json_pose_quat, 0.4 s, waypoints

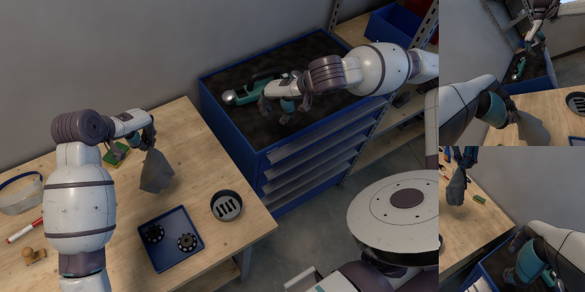R 637 -29 235, 1 0 -100, 93 37 1, 40, tips 21 28 154, 30 88 155, 6 88 155. L 704 378 285, 5 -9 -99, -49 86 -10, 0, tips 19 -50 154, 29 -65 155, 7 -57 152. Camera 121 438 1032, 51 -26 -82, -49 -87 -3
{"right": {"position": [0.637, -0.029, 0.235], "rotation": [0.007, 0.562, 0.827, 0.003], "gripper": 0.040, "thumb": [0.021, 0.028, 0.154], "index": [0.030, 0.088, 0.155], "middle": [0.006, 0.088, 0.155]}, "left": {"position": [0.704, 0.378, 0.285], "rotation": [0.015, -0.256, 0.965, -0.048], "gripper": 0.000, "thumb": [0.019, -0.050, 0.154], "index": [0.029, -0.065, 0.155], "middle": [0.007, -0.057, 0.152]}}

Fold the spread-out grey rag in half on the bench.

{"right": {"position": [0.638, -0.029, 0.235], "thumb": [0.021, 0.027, 0.154], "middle": [0.006, 0.089, 0.155]}, "left": {"position": [0.695, 0.324, 0.225], "rotation": [0.001, -0.115, 0.993, -0.020], "thumb": [0.026, -0.086, 0.137], "index": [0.029, -0.042, 0.144], "middle": [0.007, -0.050, 0.149]}}
